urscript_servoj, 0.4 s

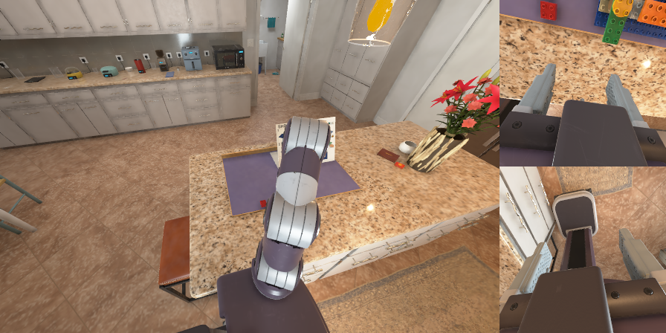R joints -15 1 6 125 0 48 15, 330 -114 1220, 0 0 -100, 0 -100 0, 94. L joints 60 12 32 96 0 40 29, 245 510 1126, 0 0 -100, 100 -1 0, 70. Torso joints 864. Base. Head 76 45. Camera -39 81 1743, 17 69 -70, 97 -24 0
servoj([-0.2666, 0.0122, 0.1093, 2.1842, -0.0001, 0.8367, 0.2665]) # right
rq_move(0) # right
servoj([1.0490, 0.2057, 0.5555, 1.6772, -0.0002, 0.6993, 0.5137]) # left
rq_move(64) # left
set_torso([0.864])
set_base([0.000, 0.000, 0.0000])
set_head([1.3272, 0.7809])

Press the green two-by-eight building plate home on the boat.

halt
